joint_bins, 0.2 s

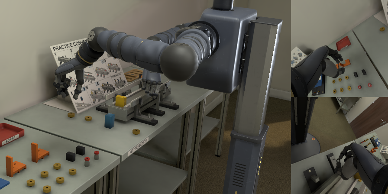R joints 70 36 -90 127 85 -60 -36, 296 -13 100, 10 -1 -100, -52 85 -6, 3, tips 18 33 107, 19 58 107, 6 45 65, -10 42 58, -22 41 53. L joints 78 107 -77 131 73 -57 36, 393 431 222, 0 0 -100, -100 -9 0, 21, tips 15 -28 125, 24 -65 125, 6 -64 125, -10 -40 66, -21 -39 60. Torso joints 751. Base. Camera -343 1501 684, 38 -86 -33, -90 -43 7

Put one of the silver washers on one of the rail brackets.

119 111 119 119 113 131 127 1 128 129 127 128 128 128 128 128 128 128 128 128 128 128 128 128 128 128 129 128 127 129 56 128 128 128 128 128 128 128 128 128 128 128 128 128 128 128 128 128 128 128
